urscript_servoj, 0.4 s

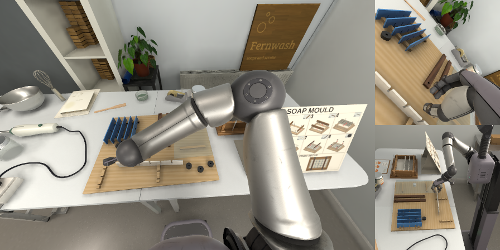R joints 128 2 66 115 81 70 -62, 393 120 111, 0 0 -100, 100 -7 0, 18, tips 13 24 105, 20 55 105, 5 54 105, -8 34 55. Torso joints 844. Base. Head -6 49. Camera 128 -9 564, 66 -6 -75, -10 -100 0
servoj([2.2297, 0.0346, 1.1582, 2.0121, 1.4151, 1.2272, -1.0848])
rq_move(199)
set_thumb([0.013, 0.024, 0.105])
set_index([0.020, 0.055, 0.105])
set_middle([0.005, 0.054, 0.105])
set_ring([-0.008, 0.034, 0.055])
set_torso([0.844])
set_base([0.000, 0.000, 0.0000])
set_head([-0.0983, 0.8500])

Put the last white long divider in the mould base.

servoj([2.1798, -0.0118, 1.1021, 2.0296, 1.3406, 1.2027, -0.9953])
set_base([0.000, 0.000, -0.0001])
